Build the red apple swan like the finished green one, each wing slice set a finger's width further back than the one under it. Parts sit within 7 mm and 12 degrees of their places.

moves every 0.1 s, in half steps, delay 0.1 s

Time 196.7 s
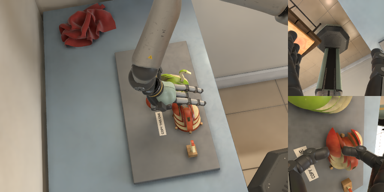C557 R502812438540591513591459506020t500480628i523594636m500517630r477596635e509678446 L578741318500600500417500556126t500576645i523426647m500426647r477426647e651655307

hold
hold
Ri500501499r500501499
Rr500501499
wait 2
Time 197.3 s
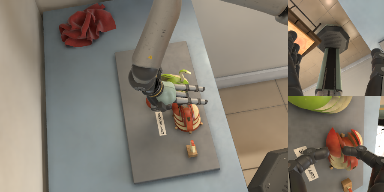C557 R502812438540591513591459506020t500480628i523602630m500518631r477602630e509678446 L578741318500600500417500556126t500576645i523426647m500426647r477426647e651655307

R506496500r500502498
R507494502
R508494503
R510496502
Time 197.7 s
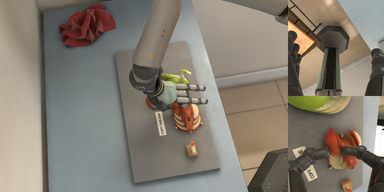C557 R503812438540590513591459506020t500480628i523602629m500518631r477601631e509677446 L578741318500600500417500556126t500576645i523426647m500426647r477426647e651655307

R510498502
R508498503
R507498502
R507498502
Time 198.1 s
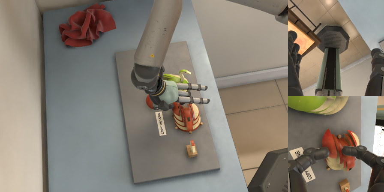C557 R504812438540591513591459506020t500480628i523602629m500518631r477601631e509677447 L578741318500600500417500556126t500576645i523426647m500426647r477426647e651655307

hold
hold
R501494504
R499492508
